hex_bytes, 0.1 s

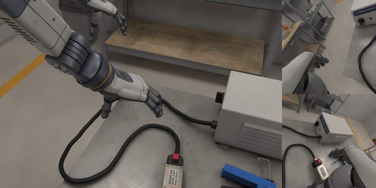R -29 439 454, 0 100 0, 91 0 41, 95, tips 39 1 125, 22 111 122, 4 112 125, -13 109 121, -28 104 102. L -111 453 846, 0 100 0, -91 0 -41, 96, tips 15 12 123, 21 -106 124, 4 -106 125, -13 -107 122, -28 -104 102. Camera 693, 0 64 77, 100 0 0

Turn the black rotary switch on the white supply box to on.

8008008008008008008017B395972781384C7B47FF8957927EB8947977D08507B8800800800800800800000800800800800800800800800800800800800800800800
